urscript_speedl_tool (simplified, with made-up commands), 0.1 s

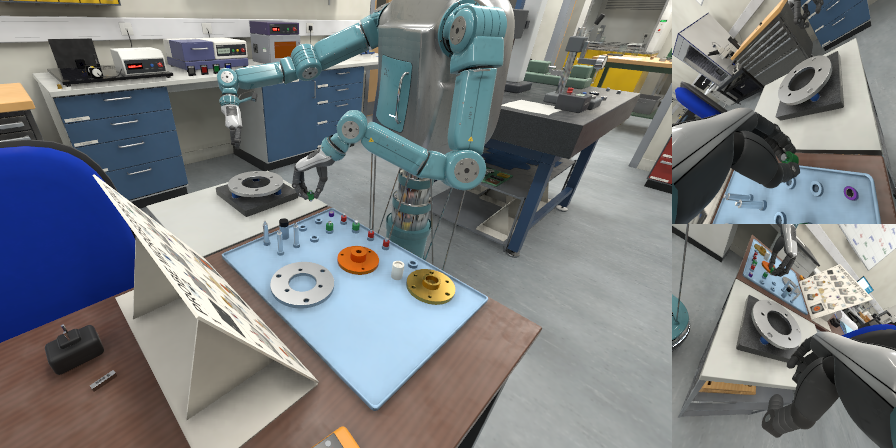R -328 412 1142, 0 100 1, 20 1 -98, 30, tips 16 16 107, 16 78 107, 6 44 74. L -57 425 827, 0 100 -1, 99 0 -13, 11, tips 16 -32 124, 24 -59 126, 6 -59 125. Base. Camera 514, 2 53 85, 100 -3 0

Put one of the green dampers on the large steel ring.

right: speedl(in_tool([0.000, 0.000, 0.000, 0.00, 0.00, 0.00]), a=5)
right: rq_move(176)
right: set_thumb([0.000, 0.000, 0.000])
right: set_index([0.000, 0.000, 0.000])
right: set_middle([0.000, 0.000, 0.000])
left: speedl(in_tool([0.066, -0.132, -0.033, 0.00, 0.00, 0.00]), a=5)
left: rq_move(255)
left: set_thumb([0.000, 0.000, 0.000])
left: set_index([0.000, 0.000, 0.000])
left: set_middle([0.000, 0.000, 0.000])
set_base([0.000, 0.000, 0.00])
